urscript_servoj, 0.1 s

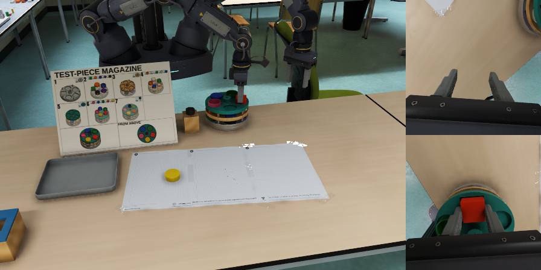R joints -55 85 8 60 -24 54 5, 325 295 109, 0 0 -100, 93 -36 0, 39. L joints 41 31 3 95 -25 44 -82, 395 491 177, 0 0 -100, -86 -51 0, 58. Torso joints 581. Base. Camera 1516 -111 722, -83 17 -53, 22 97 -3
servoj([-0.9618, 1.4836, 0.1419, 1.0538, -0.4118, 0.9469, 0.0936]) # right
rq_move(164) # right
servoj([0.7119, 0.5417, 0.0494, 1.6515, -0.4307, 0.7727, -1.4233]) # left
rq_move(121) # left
set_torso([0.581])
set_base([0.000, 0.000, 0.0000])

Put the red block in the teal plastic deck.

servoj([-0.9600, 1.4903, 0.1408, 1.0492, -0.4125, 0.9443, 0.0917]) # right
rq_move(175) # right
set_base([0.000, 0.000, -0.0002])
